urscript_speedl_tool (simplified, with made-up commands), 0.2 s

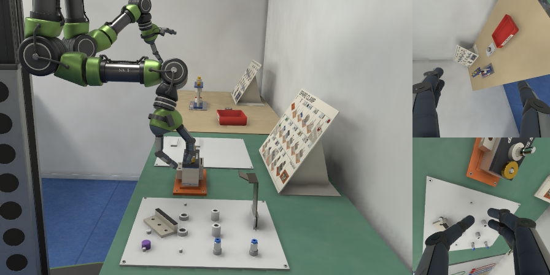R -58 353 975, 37 93 -8, 84 -29 46, 23, tips 0 -21 145, 12 20 146, -12 19 146. L -182 93 1803, 55 50 67, -32 87 -38, 126, tips 0 75 145, 12 -74 147, -12 -74 147. Base. Camera 1282, 1 28 96, 100 -4 0

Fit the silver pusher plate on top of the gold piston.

right: speedl(in_tool([-0.055, -0.036, 0.018, 0.05, -0.06, 1.32]), a=5)
right: rq_move(209)
right: set_thumb([0.000, 0.000, 0.000])
right: set_index([0.000, 0.000, 0.000])
right: set_middle([0.000, 0.000, 0.000])
left: speedl(in_tool([0.000, 0.000, 0.000, 0.00, 0.00, 0.00]), a=5)
left: rq_move(0)
left: set_thumb([0.000, 0.000, 0.000])
left: set_index([0.000, 0.000, 0.000])
left: set_middle([0.000, 0.000, 0.000])
set_base([0.000, 0.000, 0.00])
